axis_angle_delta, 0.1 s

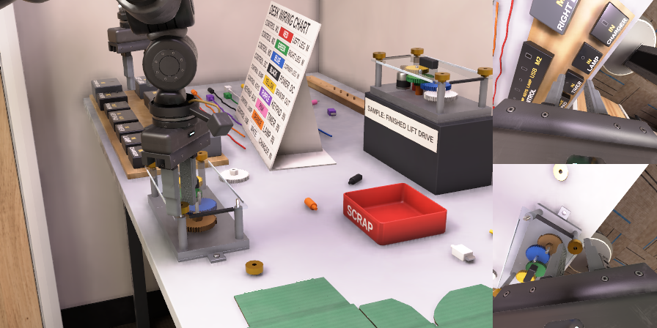R 407 -338 892, 0 0 -100, -68 -73 0, 32. L 434 192 954, 0 0 -100, -94 -33 0, 35. Base. Camera 251 -1207 1272, 27 90 -35, 95 -30 -3

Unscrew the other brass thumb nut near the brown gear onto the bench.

right position: 0.0 0.0 0.0; rotation: -0.20 -0.14 -0.97 0.3; gripper: 4.0
base: 0.0 0.0 0.0
